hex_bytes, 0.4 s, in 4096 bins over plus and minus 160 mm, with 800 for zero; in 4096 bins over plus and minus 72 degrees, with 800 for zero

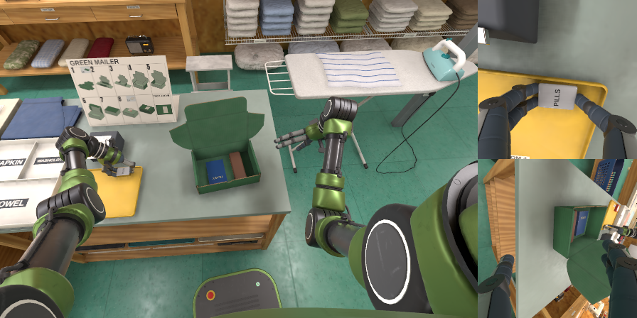R 194 696 494, -69 73 -1, -69 -66 -31, 126, tips 0 -75 146, 12 74 147, -12 74 147. L -485 827 456, 0 100 0, 99 0 10, 50, tips 0 33 145, 12 -34 146, -12 -34 147. Base. Camera 849, 0 85 53, 100 0 0

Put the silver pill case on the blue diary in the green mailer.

80080080080080080000080080080080080080080080080080681067D805815800B9E8007E37F58008357E780083B7ED800800800
